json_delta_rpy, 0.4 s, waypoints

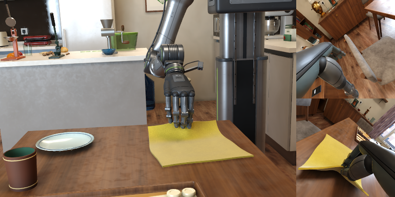R 539 -369 58, 13 1 -99, 99 6 13, 0, tips 17 44 148, 23 62 150, 6 57 149, -15 58 145, -32 60 130. L 728 266 197, 0 0 -100, -100 0 0, 114, tips 18 13 147, 25 -124 148, 5 -124 149, -15 -125 145, -33 -123 122. Camera 1608 -524 368, -98 4 -21, 5 100 -4

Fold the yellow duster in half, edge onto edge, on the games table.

{"right": {"position": {"x": 79.3, "y": 12.9, "z": 20.0}, "rotation": {"roll": -0.9, "pitch": 13.0, "yaw": -0.4}, "thumb": {"thumb_x": 4.9, "thumb_y": 36.1, "thumb_z": -16.6}, "index": {"index_x": -0.2, "index_y": -22.1, "index_z": -10.0}, "middle": {"middle_x": 0.3, "middle_y": -9.6, "middle_z": -5.6}, "ring": {"ring_x": 0.0, "ring_y": 0.5, "ring_z": 0.0}, "little": {"little_x": 0.2, "little_y": 0.9, "little_z": 0.0}}, "left": {"position": {"x": 0.2, "y": -0.1, "z": -0.2}, "rotation": {"roll": -0.1, "pitch": 0.0, "yaw": 0.0}}}
